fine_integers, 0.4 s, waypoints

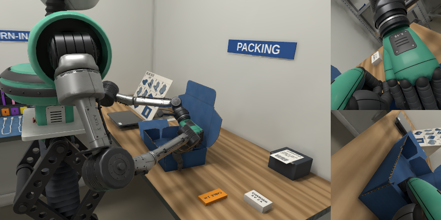R 395 -132 18, 24 5 -97, 5 100 6, 20, tips 15 30 124, 21 64 125, 4 64 125, -13 65 122, -28 67 109. L 466 -126 63, 2 -22 -97, -7 97 -22, 0, tips 34 -69 99, 20 -42 63, 5 -40 64, -10 -37 59, -22 -38 55. Base. Camera -76 -847 524, 47 83 -30, 88 -48 4
39500,-13218,1837,821,28954,779,1966,1524,2954,12400,2103,6441,12521,414,6399,12490,-1257,6483,12163,-2786,6711,10873,46580,-12586,6325,-1050,31112,-3534,0,3411,-6891,9874,2047,-4242,6333,531,-4016,6414,-1008,-3721,5876,-2198,-3790,5454,0,0,0

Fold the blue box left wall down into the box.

39700,-13235,1645,819,29009,697,1188,1524,3354,12400,2102,5983,12523,414,5984,12492,-1257,5955,12163,-2786,6212,10873,46820,-12147,6325,-1048,31259,-1631,0,2714,-4421,11705,2044,-4167,6425,535,-3983,6410,-1015,-3718,5865,-2177,-3790,5455,-12,2,1
